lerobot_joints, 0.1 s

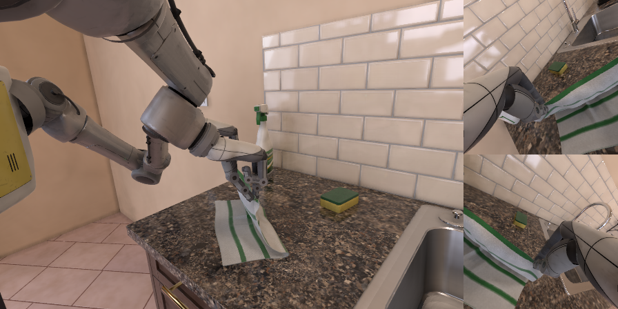R joints 104 35 -96 104 -129 60 -86, 617 60 1048, 19 6 -98, 94 26 20, 0, tips 17 44 134, 19 55 135, 7 49 68, -11 46 60. L joints 25 38 -21 138 13 -107 52, 568 280 1048, 20 4 -98, -96 -18 -20, 0, tips 18 -45 133, 18 -58 135, 7 -49 68, -11 -47 60. Torso joints 764. Camera 596 -445 1284, -3 96 -28, 100 1 -7
{"right_j1.pos": 104.4, "right_j2.pos": 35.0, "right_j3.pos": -95.6, "right_j4.pos": 103.8, "right_j5.pos": -129.2, "right_j6.pos": 60.1, "right_j7.pos": -86.3, "right_grip.pos": 0, "right_thumb_x.pos": 17.4, "right_thumb_y.pos": 43.6, "right_thumb_z.pos": 133.9, "right_index_x.pos": 18.7, "right_index_y.pos": 55.3, "right_index_z.pos": 135.3, "right_middle_x.pos": 6.9, "right_middle_y.pos": 48.9, "right_middle_z.pos": 67.7, "right_ring_x.pos": -10.9, "right_ring_y.pos": 46.3, "right_ring_z.pos": 60.5, "left_j1.pos": 25.1, "left_j2.pos": 38.1, "left_j3.pos": -20.9, "left_j4.pos": 138.2, "left_j5.pos": 13.5, "left_j6.pos": -106.9, "left_j7.pos": 51.7, "left_grip.pos": 0, "left_thumb_x.pos": 17.7, "left_thumb_y.pos": -44.9, "left_thumb_z.pos": 133.3, "left_index_x.pos": 17.8, "left_index_y.pos": -57.7, "left_index_z.pos": 134.6, "left_middle_x.pos": 6.9, "left_middle_y.pos": -48.8, "left_middle_z.pos": 67.6, "left_ring_x.pos": -10.9, "left_ring_y.pos": -46.9, "left_ring_z.pos": 60.1, "t1.pos": 764.3}

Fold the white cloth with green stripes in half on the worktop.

{"right_j1.pos": 106.1, "right_j2.pos": 35.3, "right_j3.pos": -95.1, "right_j4.pos": 98.0, "right_j5.pos": -121.1, "right_j6.pos": 57.5, "right_j7.pos": -93.9, "right_grip.pos": 0, "right_thumb_x.pos": 20.3, "right_thumb_y.pos": 70.1, "right_thumb_z.pos": 121.8, "right_index_x.pos": 23.2, "right_index_y.pos": 28.1, "right_index_z.pos": 121.0, "right_middle_x.pos": 6.9, "right_middle_y.pos": 48.7, "right_middle_z.pos": 67.9, "right_ring_x.pos": -10.9, "right_ring_y.pos": 46.3, "right_ring_z.pos": 60.6, "left_j1.pos": 30.4, "left_j2.pos": 38.8, "left_j3.pos": -18.7, "left_j4.pos": 135.2, "left_j5.pos": 19.3, "left_j6.pos": -110.1, "left_j7.pos": 51.9, "left_grip.pos": 0, "left_thumb_x.pos": 20.6, "left_thumb_y.pos": -69.6, "left_thumb_z.pos": 121.5, "left_index_x.pos": 22.8, "left_index_y.pos": -32.4, "left_index_z.pos": 121.7, "left_middle_x.pos": 6.9, "left_middle_y.pos": -48.6, "left_middle_z.pos": 67.8, "left_ring_x.pos": -10.9, "left_ring_y.pos": -46.3, "left_ring_z.pos": 60.2, "t1.pos": 762.6}
